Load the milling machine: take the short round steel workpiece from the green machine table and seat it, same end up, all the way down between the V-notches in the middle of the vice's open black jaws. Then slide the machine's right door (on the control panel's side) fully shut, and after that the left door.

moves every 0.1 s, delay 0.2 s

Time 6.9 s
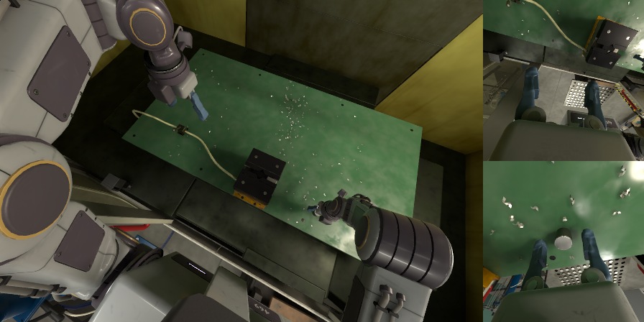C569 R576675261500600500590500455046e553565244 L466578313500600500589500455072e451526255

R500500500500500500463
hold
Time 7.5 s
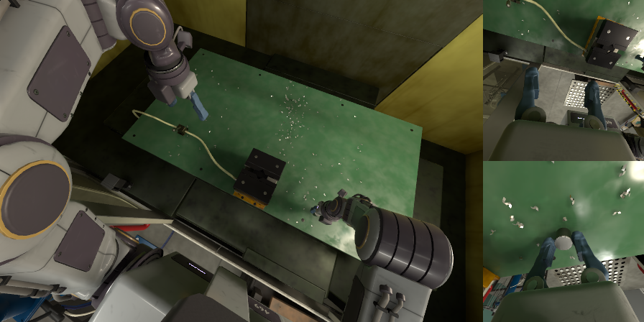C569 R576675261500600500590500455026e553565244 L465578313500600500589500455072e451526255

hold
R499488500
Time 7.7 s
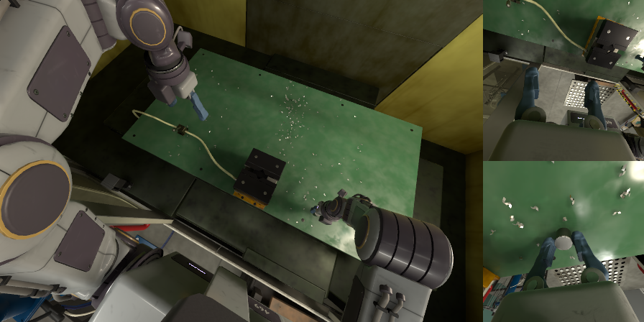C569 R576675261500600500590500455025e553565244 L465578313500600500589500455072e451526255

R497475501
R490459506
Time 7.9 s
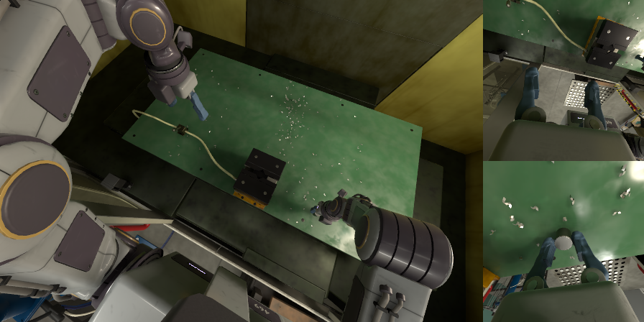C569 R575674261500600500590500455025e553565244 L465578313500600500589500455072e451526255

R481450511e482459485
R470447517e481457481
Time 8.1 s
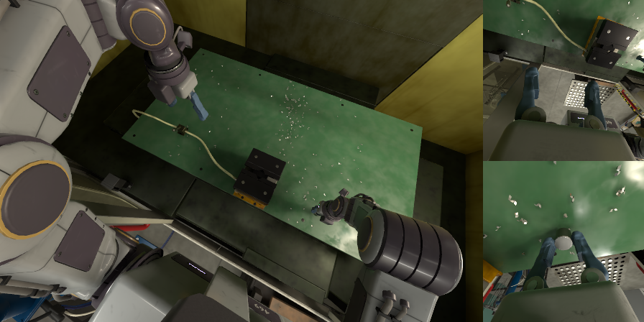C569 R574668261500600500590500455025e551560242 L466578313500600500589500455072e451526255

R461449521e482460479
R456452524e484465478
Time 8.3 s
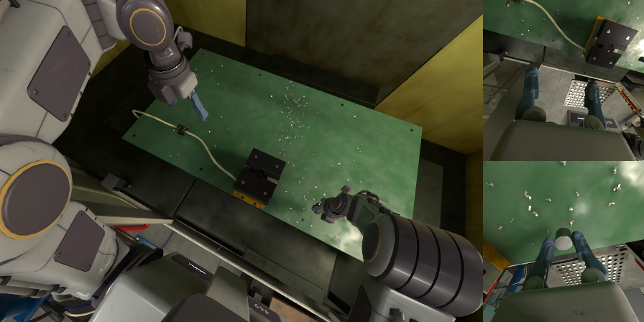C569 R570660264500600500590500455025e548553240 L465578313500600500589500455072e451526255

R453453526e483471480
R451456528e486476482
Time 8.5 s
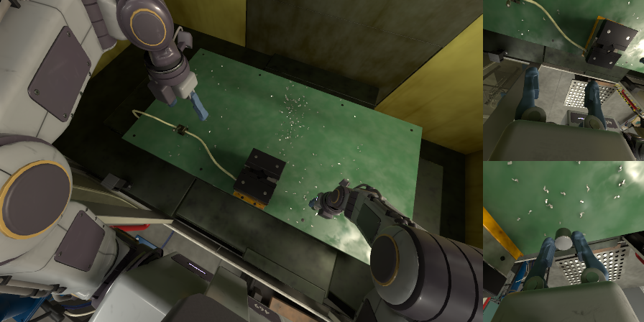C569 R564652267500600500589500455025e545546236 L465578313500600500589500455072e451526255

R448459529e483483487
R444467531e485491494
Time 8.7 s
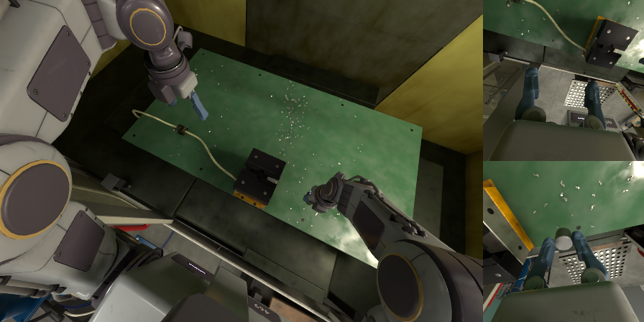C569 R556644272500600500590500455025e542542233 L466578313500600500589500455072e451526255

R442476532e485499502
R439486533e487508510
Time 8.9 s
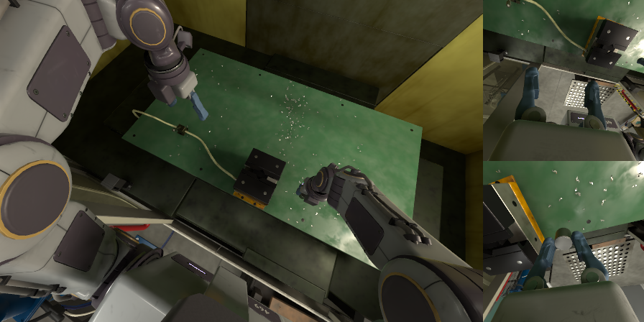C569 R547638277500600500590500455025e540540231 L466578313500600500589500455072e451526255

R439495533e486516516
R442501531e486522519
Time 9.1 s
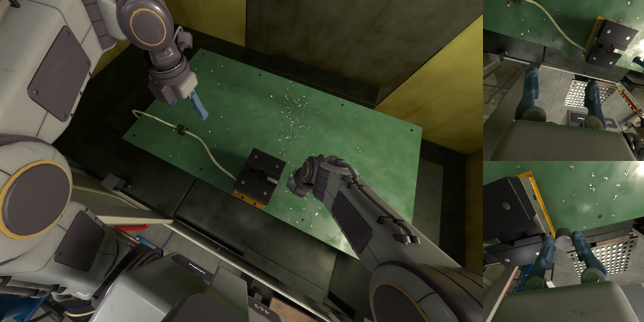C569 R538636282500600499590500455025e537541233 L466578313500600500589500455072e451526255

R447506528e486525519
R457509523e486525517
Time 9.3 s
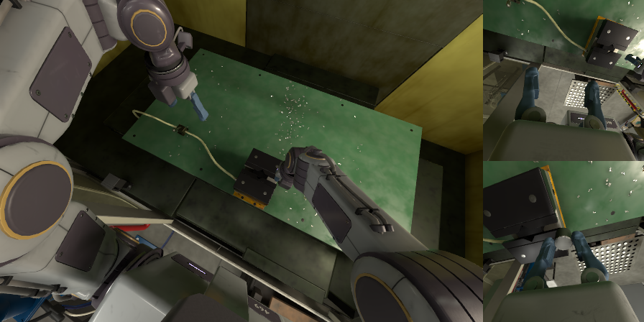C569 R528636287500600499590499455025e535544236 L465578313500600500589500455072e451526255

R467511517e487522515
R479509511e492515509
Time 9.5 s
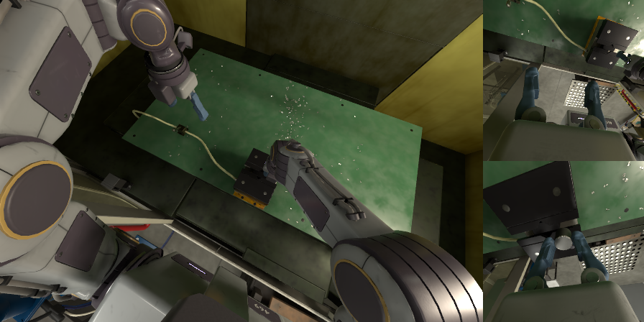C569 R520637291500600499589500455025e532549239 L465578313500600500589500455072e451526255

hold
hold
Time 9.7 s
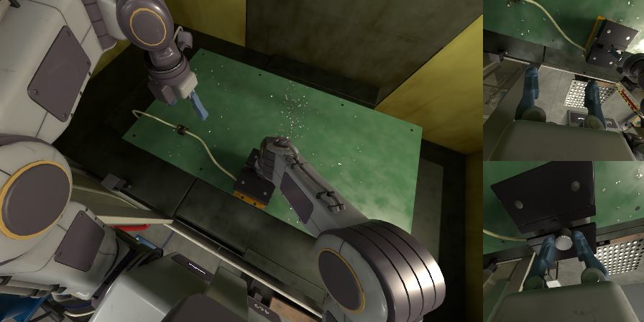C569 R516638294500600499589500455025e531551241 L465578313500600500589500455072e451526255

hold
hold
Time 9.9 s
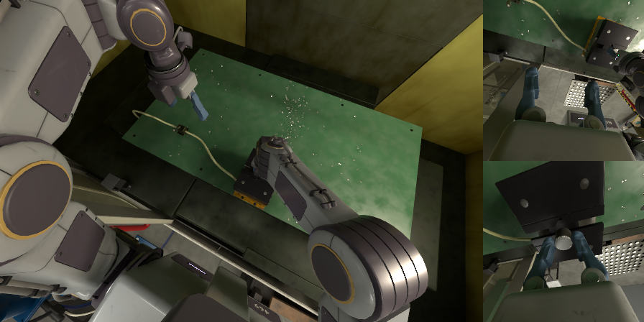C569 R515639294500600500590500455025e530552241 L466578313500600500589500455072e451526255

R501505501
R502510501
R502513501e503510506
